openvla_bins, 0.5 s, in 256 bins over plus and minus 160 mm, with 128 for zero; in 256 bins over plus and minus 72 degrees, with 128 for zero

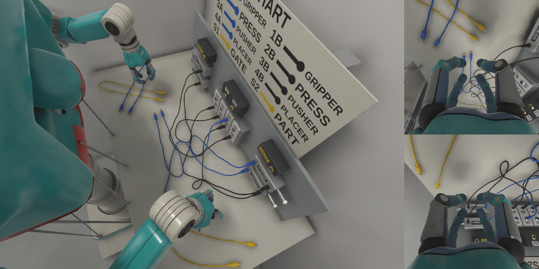R 16 209 577, 32 27 91, 31 -93 17, 30, tips 0 -22 123, 22 0 123, 0 22 123, -22 0 123. L -210 -216 762, 11 48 87, 36 -83 42, 31, tips 0 22 123, 22 0 123, 0 -22 123, -22 0 123. Base. Camera 764, 9 -47 -88

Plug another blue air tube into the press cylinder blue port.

128 128 128 128 128 128 61 128 128 128 128 128 128 128 128 128 128 128 128 115 135 131 129 131 140 62 128 128 128 128 128 128 128 128 128 128 128 128 128 128 128
